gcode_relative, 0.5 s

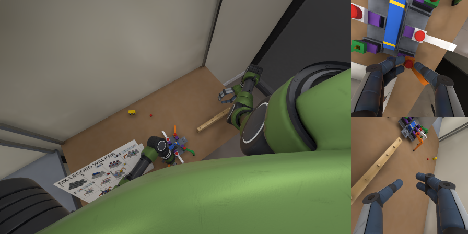R 426 -458 184, 1 81 -59, 44 53 73, 27, tips 0 -22 146, 12 21 147, -12 22 147. L 188 -10 92, 1 0 -100, -88 -47 -1, 19, tips 0 18 146, 12 -18 147, -12 -17 147. Base. Camera 87 -20 1006, 36 -12 -93, -32 -95 0

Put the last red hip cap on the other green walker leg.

T1 G91 G1 X8.0 Y23.0 Z-6.2 A-0.4 B2.3 C-8.0 S27.1
T2 G91 G1 X0.4 Y0.3 Z6.4 A0.0 B0.0 C0.0 S26.4
T2 M100 (thumb) 0.0 3.1 0.1
T2 M100 (index) 0.0 -3.7 0.0
T2 M100 (middle) 0.0 -4.4 0.0
